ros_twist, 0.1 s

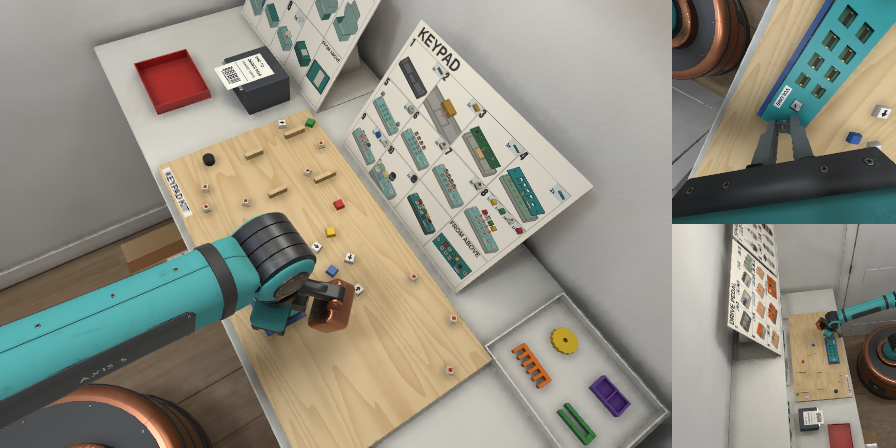R 618 23 58, 0 0 -100, 72 70 0, 18. Camera 549 -165 721, 31 37 -87, 84 -54 7

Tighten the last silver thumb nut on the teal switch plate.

twist: {linear: {x: 0.001, y: 0.004, z: 0.000}, angular: {x: 0.04, y: -0.07, z: -2.15}}
gripper: {position: 0.000}
